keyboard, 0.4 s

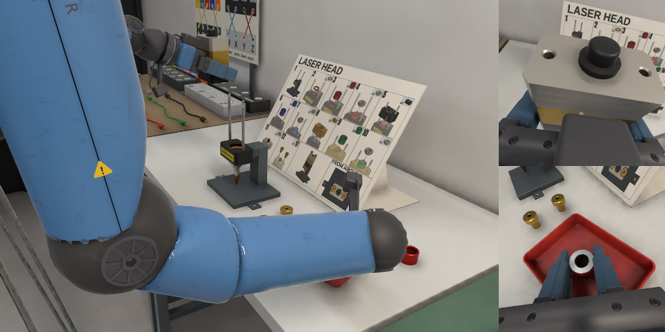R 128 419 619, -12 57 81, 99 0 14, 31. L -64 195 981, 80 40 45, 49 0 -87, 84. Base. Camera 453, 0 40 91, 100 0 0

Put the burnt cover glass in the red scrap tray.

R> f1 z17 L> x9
